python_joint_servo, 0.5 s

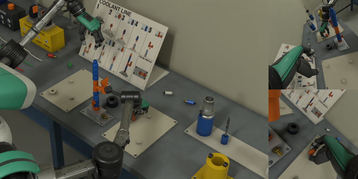R joints 98 9 -88 62 -102 52 -158, 649 93 23, -6 9 -99, 82 57 0, 19, tips 15 28 125, 24 63 125, 6 62 126, -10 40 66, -21 39 60. L joints 98 47 -40 51 87 -102 -50, 610 395 216, 0 0 -100, -58 82 0, 43, tips 15 -18 125, 24 -76 126, 6 -75 125, -10 -40 66, -22 -39 60. Torso joints 180. Camera -70 -1083 1249, 41 67 -62, 86 -50 3
right.servo_j([1.705, 0.162, -1.535, 1.081, -1.772, 0.915, -2.751])
right.gripper.move(0.019)
right.move_thumb(0.015, 0.028, 0.125)
right.move_index(0.024, 0.063, 0.125)
right.move_middle(0.006, 0.062, 0.126)
right.move_ring(-0.010, 0.040, 0.066)
right.move_little(-0.021, 0.039, 0.060)
left.servo_j([1.709, 0.823, -0.696, 0.885, 1.518, -1.774, -0.879])
left.gripper.move(0.043)
left.move_thumb(0.015, -0.018, 0.125)
left.move_index(0.024, -0.076, 0.126)
left.move_middle(0.006, -0.075, 0.125)
left.move_ring(-0.010, -0.040, 0.066)
left.move_little(-0.022, -0.039, 0.060)
torso.move(0.180)

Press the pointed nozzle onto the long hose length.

right.gripper.move(0.002)
right.move_thumb(0.016, 0.041, 0.121)
right.move_index(0.023, 0.057, 0.124)
right.move_middle(0.006, 0.058, 0.123)
right.move_ring(-0.010, 0.040, 0.061)
right.move_little(-0.020, 0.040, 0.056)
left.move_thumb(0.015, -0.018, 0.124)
left.move_index(0.023, -0.076, 0.126)
